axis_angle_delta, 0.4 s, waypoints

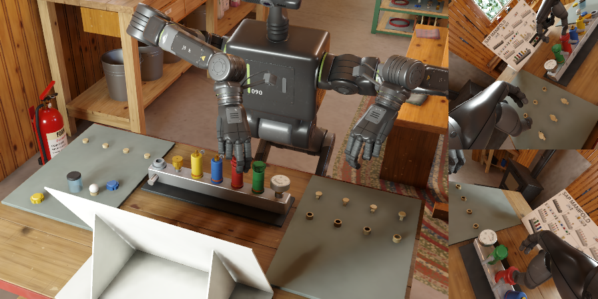R 535 68 147, 0 0 -100, 86 52 0, 44, tips 15 17 124, 24 76 126, 6 76 125, -10 40 66, -21 39 60. L 439 336 163, 0 0 -100, -93 38 0, 29, tips 15 -25 124, 23 -68 125, 6 -69 125, -10 -40 66, -22 -39 60. Base. Camera 1540 442 896, -77 -32 -56, -38 92 0

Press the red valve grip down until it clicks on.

right position: 0.0 0.0 -0.3; rotation: -0.87 -0.48 -0.05 0.1; gripper: 4.5; thumb: -0.1 0.0 0.0; index: 0.0 0.1 0.0; middle: 0.0 0.1 0.0; little: 0.0 0.0 0.0
left position: 0.0 0.0 0.0; gripper: 2.8; thumb: 0.0 0.0 0.0; middle: 0.0 0.0 0.0; ring: 0.0 0.0 0.0; little: 0.0 0.0 0.0
base: 0.0 0.0 0.0
